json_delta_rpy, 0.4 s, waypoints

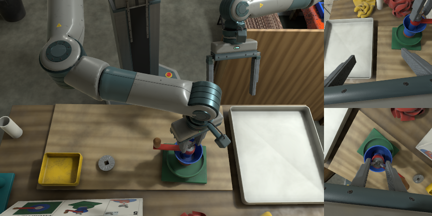R 707 -64 202, 0 0 -100, 13 -99 0, 41. L 599 123 234, 59 -12 -80, -20 -98 0, 128. Base. Camera 953 -262 958, -45 19 -87, 34 94 2

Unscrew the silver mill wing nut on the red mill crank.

{"right": {"position": {"x": -0.5, "y": -1.2, "z": 0.0}, "rotation": {"roll": 0.0, "pitch": 0.1, "yaw": 19.4}, "grip": 0.23}, "left": {"position": {"x": 0.4, "y": -0.4, "z": -0.6}}, "base": {"forward": 0.0, "left": 0.3, "turn_left": 0.0}}
